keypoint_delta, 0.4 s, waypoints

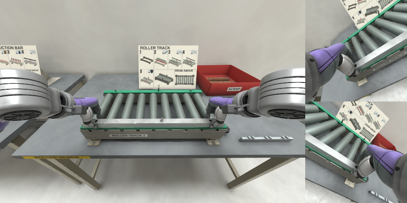R 214 295 247, 0 100 0, -1 0 100, 7, tips 16 32 124, 16 62 125, 7 45 63, -10 43 56. L -206 295 245, 1 100 0, 1 0 -100, 7, tips 16 -32 124, 15 -63 125, 7 -45 63, -10 -44 55. Base. Head 0 39. Camera 1206, 0 63 78, 100 0 0

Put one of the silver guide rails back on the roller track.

R500501500500499495500500504t500497500i500503500m500500500r500500500 L500500500500500495500500504t500503500i500496500m500500500r500500500 B500500500
